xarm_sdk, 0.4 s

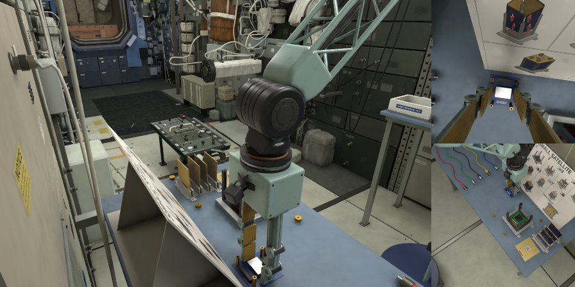R 967 -90 850, 0 0 -100, 0 -100 0, 56. Camera 1262 250 1327, -45 -79 -42, -87 50 -1
arm.set_servo_cartesian([967.4, -90.5, 850.5, 180.0, 0.0, -0.1])
arm.set_gripper_position(271)

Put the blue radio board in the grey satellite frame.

arm.set_servo_cartesian([967.9, -90.7, 849.9, 179.9, 0.0, 0.0])
arm.set_gripper_position(142)
